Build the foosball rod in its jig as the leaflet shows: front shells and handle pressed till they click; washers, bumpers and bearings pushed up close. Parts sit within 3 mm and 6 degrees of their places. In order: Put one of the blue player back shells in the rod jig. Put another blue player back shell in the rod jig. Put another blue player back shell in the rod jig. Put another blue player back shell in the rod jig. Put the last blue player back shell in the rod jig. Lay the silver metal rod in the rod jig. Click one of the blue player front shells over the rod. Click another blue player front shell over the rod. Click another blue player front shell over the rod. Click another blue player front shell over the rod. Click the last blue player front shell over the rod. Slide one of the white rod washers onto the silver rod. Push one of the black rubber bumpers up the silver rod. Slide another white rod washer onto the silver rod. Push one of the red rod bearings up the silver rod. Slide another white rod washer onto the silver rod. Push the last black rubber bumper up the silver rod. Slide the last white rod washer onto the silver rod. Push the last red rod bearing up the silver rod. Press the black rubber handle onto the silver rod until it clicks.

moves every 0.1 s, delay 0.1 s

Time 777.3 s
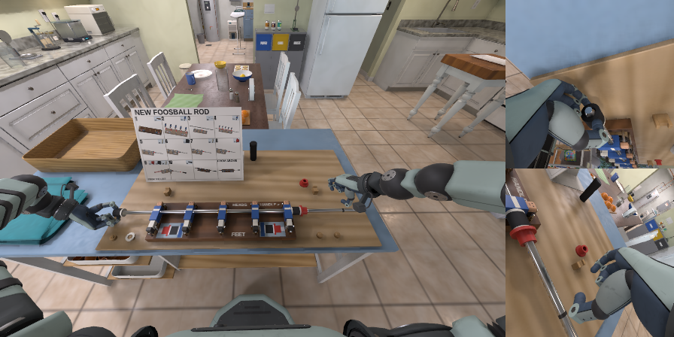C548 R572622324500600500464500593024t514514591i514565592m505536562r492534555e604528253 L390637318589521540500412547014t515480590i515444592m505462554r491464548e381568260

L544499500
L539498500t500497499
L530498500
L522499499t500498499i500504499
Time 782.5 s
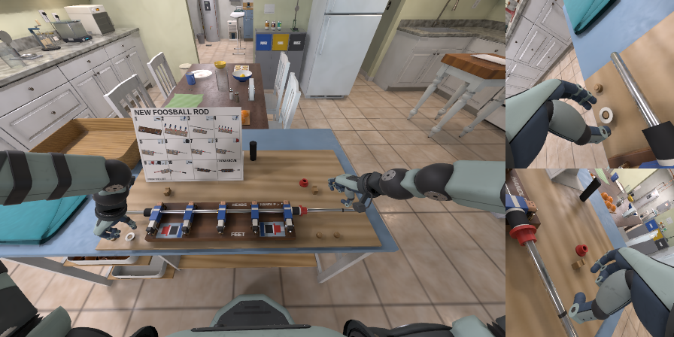C548 R572623324500600500464500593024t514514591i514565592m505536562r492534555e604529253 L399636301508600501595492530038t513486605i520436606m505435605r491466555e409534274

L498502497499502507500e519499513
hold
hold
hold
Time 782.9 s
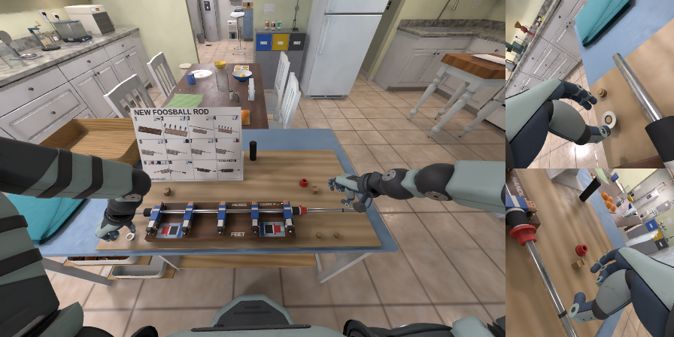C548 R572622324500600500464500593024t514514591i514565592m505536562r492534555e604528253 L398636300500600500596500527037t512486605i520436606m505435605r491466555e414533277

hold
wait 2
L499500499
hold
hold
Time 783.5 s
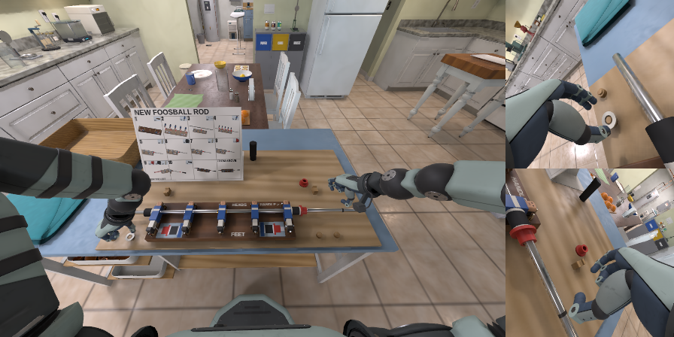C548 R572622324500600500464500593024t514514591i514565592m505536562r492534555e604528253 L398636300500600500596500527037t512486605i520436606m505435605r491466555e414534277

hold
L500503498
L500507498
L500513499
L500516499
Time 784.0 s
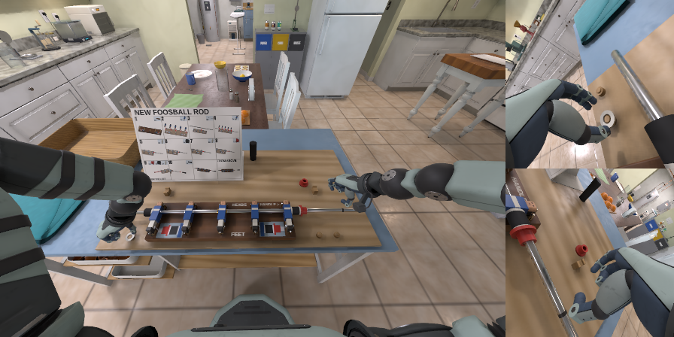C548 R572622324500600500464500593024t514514591i514565592m505536562r492534555e604528253 L398639300500600500596500527037t512486605i520436606m505435605r491466555e414535278

L500514499
L500509499t500498500i500503500m500502500
L500504499t500495500i500506500m500505500
L500502498t500492500i500509500m500509500
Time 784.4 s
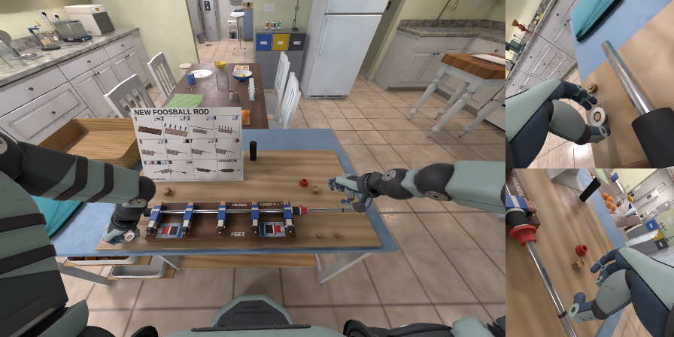C548 R572622324500600500464500593024t514514591i514565592m505536562r492534555e604528253 L398644300500600500596500527034t513484605i520438606m505437605r491466555e414539281

Lt500489500i500506500m500511500
L500500499t500491500i500507500m500505500
Lt500501500i500502500m500505500
Lt500496499i500504499m500502499
Lt501491497i499505498m500504498r500500498
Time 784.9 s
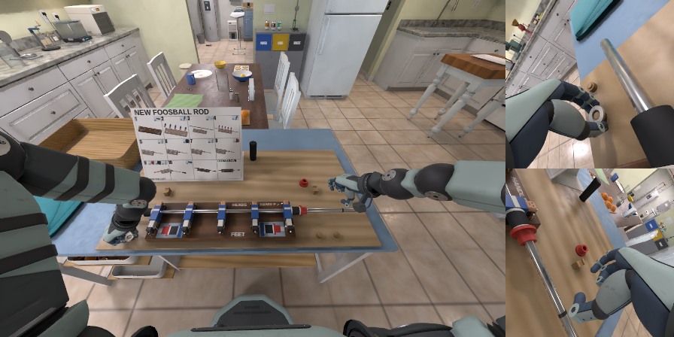C548 R572622324500600500464500593024t514514591i514565592m505536562r492534555e604528253 L398644300500600500596500527023t512480605i520444606m505445606r491466555e414539282

Lt501486496i499506498m500504497
Lm500505498r500500497
Lt501487497i499507498m500506498
L499499499r500500498
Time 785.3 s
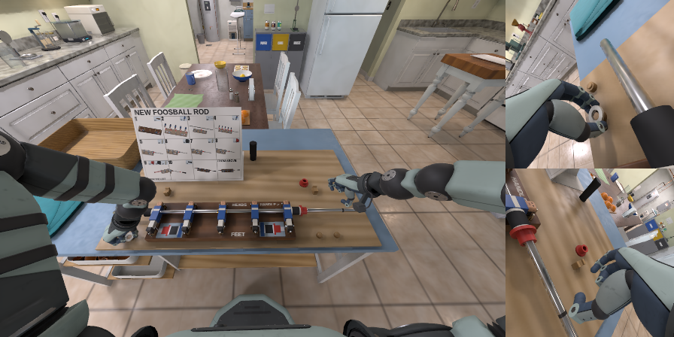C548 R572622324500600500464500593024t514514591i514565592m505536562r492534555e604528253 L399645300500600500596500527017t513477604i519448605m505447604r491466553e414539282

L498495498500500500500r500500498
L497491498500501499500r500500498
L495487496502502496500t501492498r500500498
L492486494504503491500t500499500i500501501m500500501r500499498
